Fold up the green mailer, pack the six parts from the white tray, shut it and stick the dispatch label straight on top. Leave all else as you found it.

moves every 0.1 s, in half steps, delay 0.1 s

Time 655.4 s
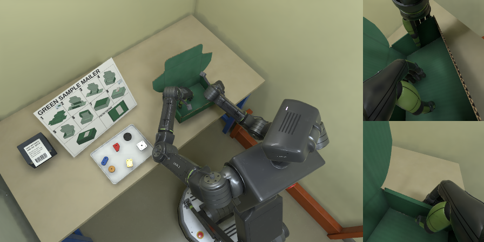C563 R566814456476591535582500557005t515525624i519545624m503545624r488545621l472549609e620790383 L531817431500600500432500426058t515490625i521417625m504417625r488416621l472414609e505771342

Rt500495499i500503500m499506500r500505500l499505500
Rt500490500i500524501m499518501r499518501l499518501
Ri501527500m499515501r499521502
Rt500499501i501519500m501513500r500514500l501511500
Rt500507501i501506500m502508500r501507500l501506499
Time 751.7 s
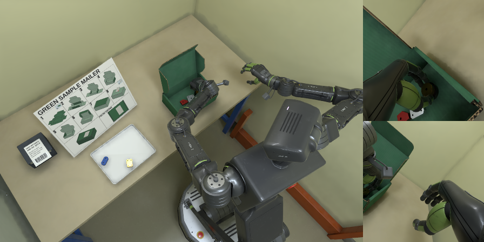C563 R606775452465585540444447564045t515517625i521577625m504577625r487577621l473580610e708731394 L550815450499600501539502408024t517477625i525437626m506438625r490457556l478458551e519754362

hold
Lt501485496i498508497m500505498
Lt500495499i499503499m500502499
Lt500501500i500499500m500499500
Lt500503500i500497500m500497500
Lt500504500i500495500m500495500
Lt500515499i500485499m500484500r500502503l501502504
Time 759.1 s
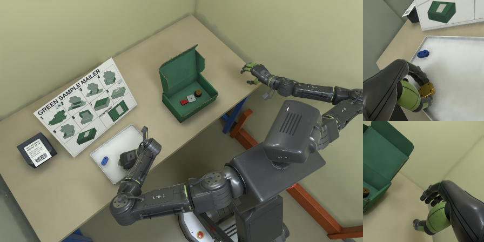C563 R605775452465585540444447564045t515517625i521577625m504577625r487577621l473580610e708731394 L464818346497600499598503519026t515477625i524436626m506435626r490460566l479461559e472744282

Lt501492498i499504498m500503498r500500499
Lt501485496i499506497m500505497r500500497l501499498
Lt502480495i499509497m500507497
Lr500500497l501500497
Lm499508497r500500497l500500498
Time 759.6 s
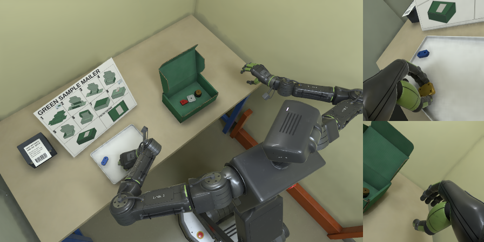C563 R605775452465585540444447564045t515517625i521577625m504577625r487577621l473580610e708731394 L464818346497600499598503519023t515475624i524438625m507437625r490460564l479461557e472744282

Lr500500497l500500498
Lr500500497l500500498
hold
L501492498r500499497l500499498
L501480498
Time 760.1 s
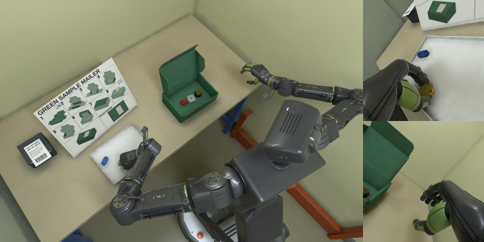C563 R605775452465585540444447564045t515517625i521577625m504577625r487577621l473580610e708731394 L464818345497600499598503519023t515475624i524438625m506437625r490460560l479461554e472744282

L500464500
L501450498r500499498l500499498
L503448499
L503454499
L500470500r499499499l500499499
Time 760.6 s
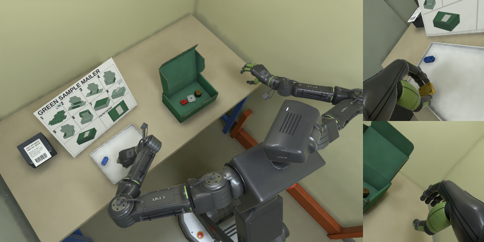C563 R605775452465585540444447564045t515517625i521577625m504577625r487577621l473580610e708731394 L463807345497600499598504519023t515475624i524438625m506437625r490459557l478459551e471740280

L500486500
hold
hold
L501498498
L506484502
L515458512e495488513
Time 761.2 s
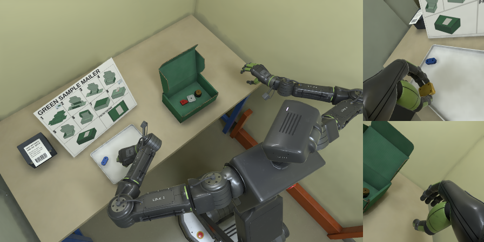C563 R605775452465585540444447564045t515517625i521577625m504577625r487577621l473580610e708731394 L463805346497600499598504519023t515475624i524438625m506437625r490458556l478458551e471739279

L530444528500506500500
L546444544500518500500
L554458552500530500500
L551476553500536500500
L550490550500538500500
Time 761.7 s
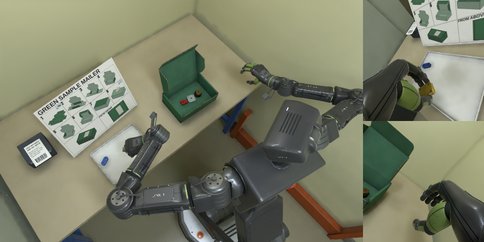C563 R605775452465585540444447564045t515517625i521577625m504577625r487577621l473580610e708731394 L472793355496600499600504506023t515475624i524438625m506437625r490458556l478458551e470739286

L549496548501538498500
L549498548501536498500
L549496548500536500500
L548496549500538500500e503504539
L549496548500538500500e503502537
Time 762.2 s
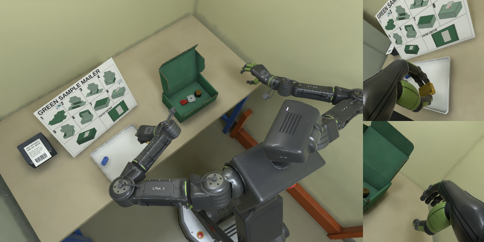C563 R605775452465585540444447564045t515517625i521577625m504577625r487577621l473580610e708731394 L485792369497600500596503471023t515475624i524438625m506437625r490458556l478458551e470743297

L549496548501538498500e506504536
L549496548501538498500e507506534
L546496549501536498500e506502536
L547496547500536500500
L547496547500538500500
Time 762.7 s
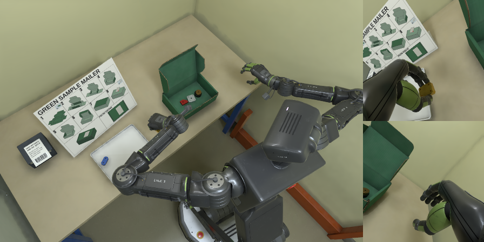C563 R605775452465585540444447564045t515517625i521577625m504577625r487577621l473580610e708731394 L499791383498600501579502439023t515475624i524438625m506437625r490458556l478458551e472743307

L549496548501538498500
L551496548501536498500
L552496551501536498500
L558496557501536498500
L568498565502530501500e528502568
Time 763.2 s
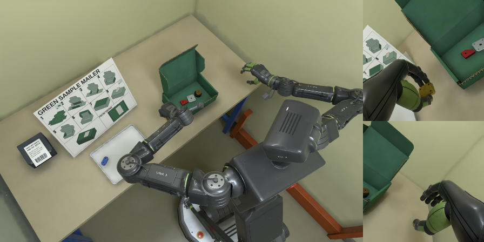C563 R605775452465585540444447564045t515517625i521577625m504577625r487577621l473580610e708731394 L512791398499600501553501415023t515475624i524438625m506437625r490458556l478458551e475745318

L577500569502520501500e542504583
L583500571e554508590
L575502574e562508587
L561504584
L543508592
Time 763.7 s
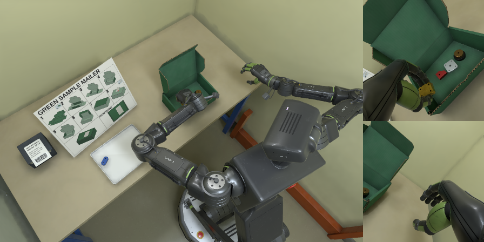C563 R606775452465585540444447564045t515517625i521577625m504577625r487577621l473580610e708731394 L532792418499600501539501408023t515475624i524438625m506437625r490458556l478458551e487746341

L528510598
L517530583
L509562552
L502580524e531532509
L498574506e518530498
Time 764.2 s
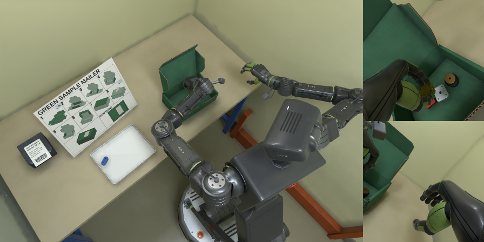C563 R606775452465585540444447564045t515517625i521577625m504577625r487577621l473580610e708731394 L540798440499600501539501408023t515475624i524438625m506437625r490458556l478458551e504750356

L497556497e512526496
L498542495
L497526497
hold
hold
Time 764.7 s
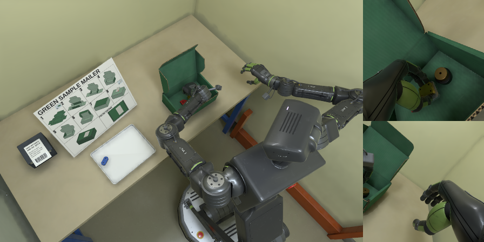C563 R605775452465585540444447564045t515517625i521577625m504577625r487577621l473580610e708731394 L540815442499600501539502408023t515475624i524438625m506437625r490458556l478458551e507756355

hold
L497502497t500486497i499507498m500505498r500499500
Lt500495499i499502499m500502499
Lt500501500i500499500m500499500r500501500
Lt500503500i500497500m500497500r500501500
Lt500505500i500495500m500495500
Lt500517500i501481500m500485500r500501504l501502504
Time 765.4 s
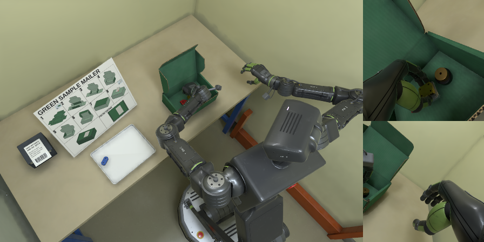C563 R606775452465585540444447564045t515517625i521577625m504577625r487577621l473580610e708731394 L540815442499600502539502408027t515477624i524435625m506434625r490458556l478458551e507756355

Lt500519500i500483500m500484500l500501503
Lt500510500r500501507l501502506
Lt500499500l500501503
Lr500500504l500500503
L499492497r500500502l500500502
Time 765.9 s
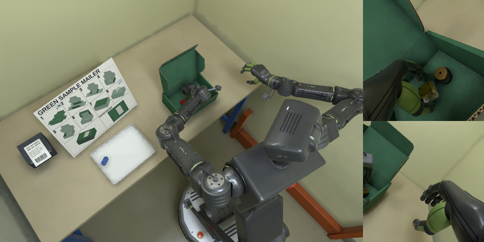C563 R605775452465585540444447564045t515517625i521577625m504577625r487577621l473580610e708731394 L540816442499600501539502408058t515491624i524418625m506418625r490460563l478460557e507756355

L501468498r500500502
L499440497t500499500
L498414493r500500501l501500501
L497404480e472454500
L489424447
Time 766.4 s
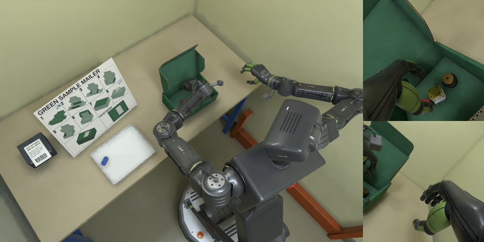C563 R605775452465585540444447564045t515517625i521577625m504577625r487577621l473580610e708731394 L540802441499600502539502408056t515489625i524417625m506418625r490460566l479460559e504751355

L480454416
L471476400
L463484397
L444490407e436492425
L427494420e437486417
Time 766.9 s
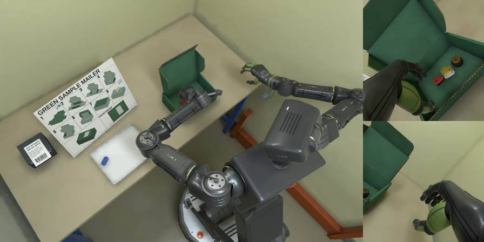C563 R605775452465585540444447564045t515517625i521577625m504577625r487577621l473580610e708731394 L533791418499600502539503408056t515489625i524417625m506418625r490460566l479460559e489747343

L418498427498498499500e444488414
L413498428498492499500e449488407
L410498431498486499500e458484410
L409498435500478500500
L410500437500474500500
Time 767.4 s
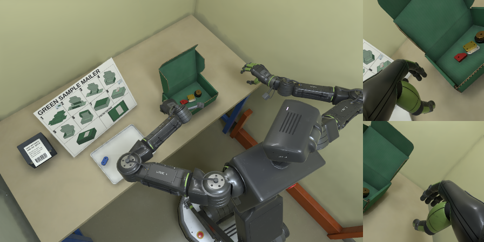C563 R605775452465585540444447564045t515517625i521577625m504577625r487577621l473580610e708731394 L512791400499600502544502410056t515489625i524417625m506418625r490460566l479460559e474743318

L409498439500474500500
L409498439500472500500
L407500439500472500500
L408500437500472500500e494474423
L409500439499472502500e497470433
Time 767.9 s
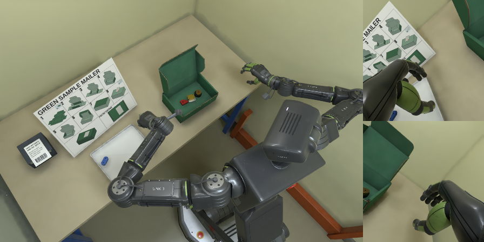C563 R605775452465585540444447564045t515517625i521577625m504577625r487577621l473580610e708731394 L485791382499600502568502426056t515489625i524417625m506418625r490460566l479460559e470739295

L409498439499472502500
L409498439500472500500
L409498439502472501500
L410500437501472503500
L411500440499474502500
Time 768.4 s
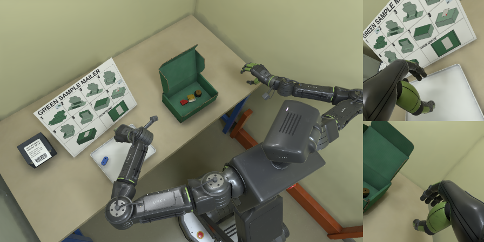C563 R605775452465585540444447564045t515517625i521577625m504577625r487577621l473580610e708731394 L462791366498600501583503445056t515489625i524417625m506418625r490460566l479460559e471732277

L411506440500476500500
L416520444502482501500
L423532448501488503500
L441536457499494502500
L458532470
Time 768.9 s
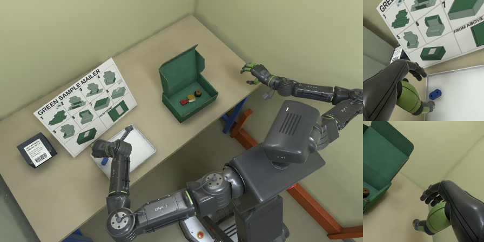C563 R605775452465585540444447564045t515517625i521577625m504577625r487577621l473580610e708731394 L437797349497600501593504463056t515489625i524417625m506418625r490460566l479460559e473728267

L480518486
L496504494
hold
hold
hold
hold
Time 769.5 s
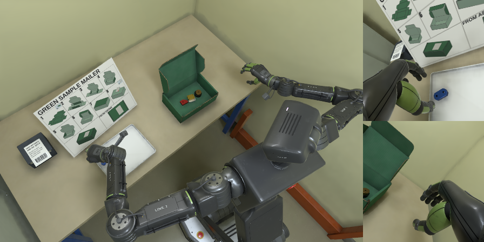C563 R605775452465585540444447564045t515517625i521577625m504577625r487577621l473580610e708731394 L433801346496600501593504463056t515489625i524417625m506418625r490460566l479460559e474728265

L503516503t500495500i500505500m500505500
L506536507
L507546505t500495500i500505500m500505500
L504546501t500496500i500505500m500504500
L502542501t500499500i500501500m500501500
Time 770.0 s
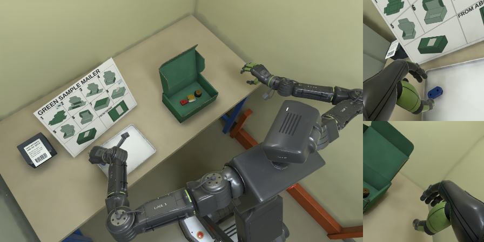C563 R605775452465585540444447564045t515517625i521577625m504577625r487577621l473580610e708731394 L434809347497600501593504463046t515484625i524423625m506423625r490460566l479460559e473731268

L502538501t500493499i499504499m500503499r500500499l500500499
L502530501t500498500i500502500m500501500r501500500l500501500
L503522499t500492499i500505500m500504500r500500498l500500499
L501510498t500502500i500499500m500500501r500500501l500500501
hold
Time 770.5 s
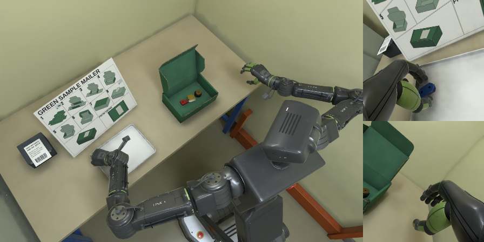C563 R605775452465585540444447564045t515517625i521577625m504577625r487577621l473580610e708731394 L434818348497600501593503463035t515477624i524428625m506427625r490460565l479461558e472735271

L503498499i500498500r500500501
hold
Lt500496501i500504501m500505500
Lt500496500i500504500
Lt500495500i500505500m500506500
Lt500495500i500506500m500506500
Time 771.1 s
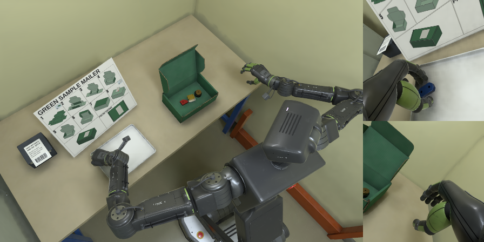C563 R605775452465585540444447564045t515517625i521577625m504577625r487577621l473580610e708731394 L434818348497600501593503463034t515478625i524429626m506430626r490460566l479461559e472735271

Lt500496500m500506500
Lt500496500i500505500m500506500
Lt500495500i500506500m500506500
Lt500495500i500506500m500506500
Lt500499500i500506500m500501500
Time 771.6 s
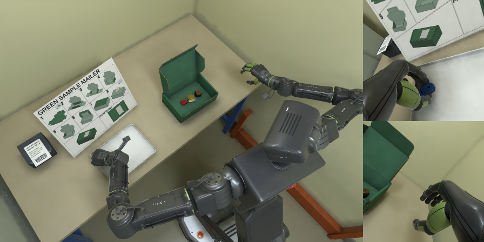C563 R605775452465585540444447564045t515517625i521577625m504577625r487577621l473580610e708731394 L434818348497600501593504463021t515473625i524437626m506438626r490460566l479461559e472735271

Lt500495499i500502499m500503499
Lt501489497i499504498m500506497r500500498l500500499
Lt501482495i499507497m500509496r500500497l501500497
Lt501481494i498508497r500500497
Lt501481494i499509497m499509496r500500497l501499497
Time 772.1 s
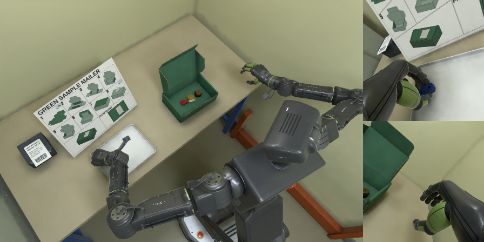C563 R605775452465585540444447564045t515517625i521577625m504577625r487577621l473580610e708731394 L434818348497600501593504463018t515472625i524439625m506440626r490460565l478461559e472735271

Lr500500497
Lm499510496r500500497l500500498
L500496500r500500497l500500498
L500484500
L501470498r500499497l500499498
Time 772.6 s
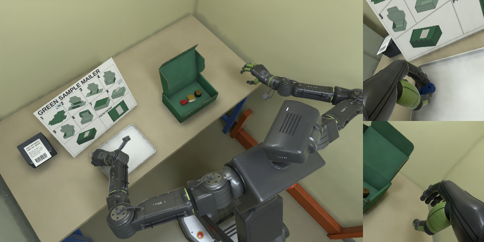C563 R605775452465585540444447564045t515517625i521577625m504577625r487577621l473580610e708731394 L434818348497600501593503463017t515472624i524440625m506440626r490460560l479460554e472735271

L501456498
L501448498
L503450499r499499499l500499498
L503462499
L502478501
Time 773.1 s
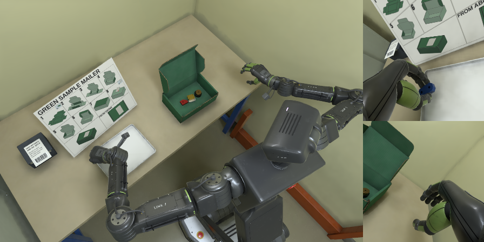C563 R605775452465585540444447564045t515517625i521577625m504577625r487577621l473580610e708731394 L434807348496600501593504463017t515472624i524440625m506440626r490459557l479459552e473731268

Lt502482495r500498499
hold
hold
L513472505
L529446515
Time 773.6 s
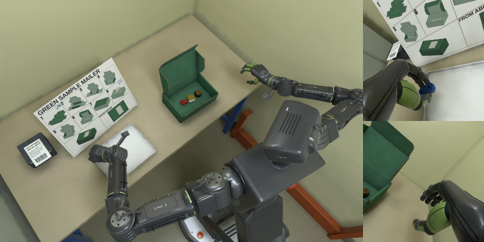C563 R605775452465585540444447564045t515517625i521577625m504577625r487577621l473580610e708731394 L434805348496600501593504463017t516472624i524440625m506440626r490457556l478458551e473730267

L552440532500506500500
L573450546500516500500
L585470554498522499500e490504526
L589486558499524497500e489508536
L595494560501526498500
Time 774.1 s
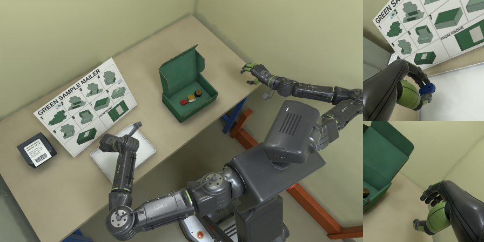C563 R605775452465585540444447564045t515517625i521577625m504577625r487577621l473580610e708731394 L449793358496600501588504454017t516472624i524440625m506440626r490457556l478458551e472730270

L596498558498528499500
L594496558498528499500
L593496560500526500500
L593496560501526498500
L594496558501528498500e501520573
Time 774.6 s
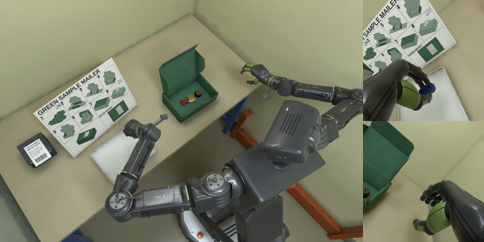C563 R605775452465585540444447564045t515517625i521577625m504577625r487577621l473580610e708732394 L474792375497600501574503433017t516472624i524440625m506440626r490457556l478458551e470736285

L594496558500528500500e503516578
L594496558500526500500
L594496558501526498500
L593496560501526498500
L591496559500524500500
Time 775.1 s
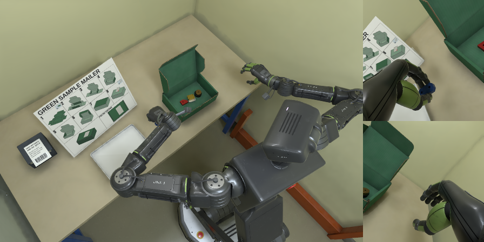C563 R605775452465585540444447564045t515517625i521577625m504577625r487577621l473580610e708731394 L500791392499600502554502416017t516472624i524440625m506440626r490457556l478458551e471742306

L591496559500522500500e531510590
L590498563500516500500e538508593
L586500568500508500500e549510594
L581502570
L571504575
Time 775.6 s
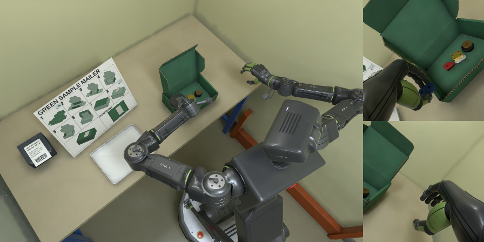C563 R605775452465585540444447564045t515517625i521577625m504577625r487577621l473580610e708731394 L525791410499600501539501408017t516472624i524440625m506440626r490457556l478458551e481745332

L531510584503502499500
L492522586
L479550565e531514526
L483576536e524528511
L489580513e517534500
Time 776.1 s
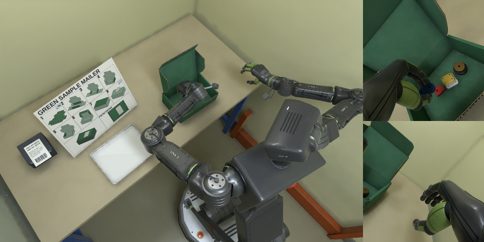C563 R606775452465585540444447564045t515517625i521577625m504577625r487577621l473580610e708731394 L532798432499600501538501408017t516472624i524440625m506440626r490457556l478458551e494748348

L494568500
L497550497
L497536497
L497516497
hold
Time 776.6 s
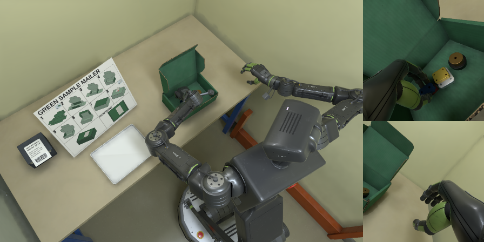C563 R605775452465585540444447564045t515517625i521577625m504577625r487577621l473580610e708731394 L530815434499600501538502408017t516472624i524440625m506440626r490457556l478458551e497756347

hold
L497504497t501486496i498506498m500507497
Lt500495499i499502499m500502499
Lt500501500i500499500m500499500
Lt500503500i501497500m500497500
L498502495t500505500i501495500m500495500
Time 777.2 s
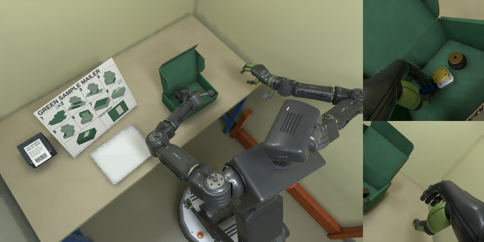C563 R606775452465585540444447564045t515517625i521577625m504577625r487577621l473580610e708731394 L530815434499600502538502408020t515474625i524439625m507440625r490457556l478458551e497756347

Lt500515499i500483500m500479500r500502503l500502504
Lt500516499i500481500m499476500r500501503l500501503
Lt500510500i499486500m499476499r500502506l501502505
Lt500503500m500493500r500501504l501501503
Lm500501500
